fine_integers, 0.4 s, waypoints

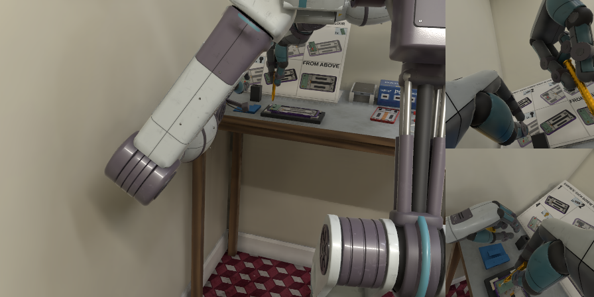R 589 256 936, 5 5 -100, 87 49 7, 0, tips 22 46 153, 24 69 155, 9 56 79. L 672 355 904, 88 -31 -36, -41 -10 -91, 0, tips 22 -45 154, 25 -71 155, 9 -55 93. Base. Camera -817 214 1254, 92 13 -37, 15 -99 3
58941,25570,93616,15749,26964,1025,0,2156,4603,15279,2446,6924,15460,887,5596,7875,67204,35521,90368,-14854,16522,-13428,0,2201,-4532,15369,2464,-7085,15502,864,-5450,9264,0,0,0

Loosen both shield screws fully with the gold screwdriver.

59159,25596,93519,13106,28425,1064,0,2456,6393,14685,2772,5202,14779,888,5526,7878,67238,35517,90335,-14863,16522,-13421,58,2184,-4540,15368,2442,-7085,15561,864,-5510,9275,-1,11,0
